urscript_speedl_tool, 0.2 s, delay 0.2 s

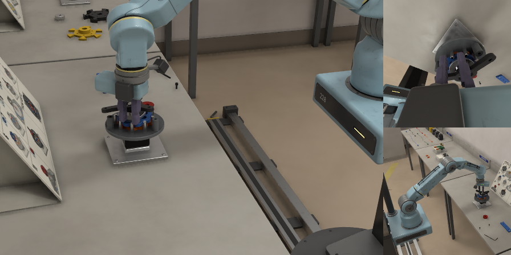R -105 636 1154, 0 100 0, -91 1 40, 18. Base. Camera 743, 1 49 87, 100 -2 0

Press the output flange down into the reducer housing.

speedl(in_tool([0.001, 0.002, 0.013, 0.00, 0.00, 0.00]), a=5)
rq_move(191)
set_base([0.000, 0.000, 0.00])
